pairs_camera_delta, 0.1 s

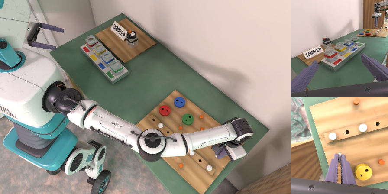R 316 246 959, 1 54 84, -36 -78 50, 8. L -488 -323 1246, 97 19 12, -10 84 -53, 128. Base. Camera 996, 0 -54 -84

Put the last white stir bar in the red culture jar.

R: position x=-21 y=-23 z=+1 rotation rx=+0.0 ry=-2.1 rz=-3.4 grip=-2 | base forward=+0 left=+0 turn_left=+0.0
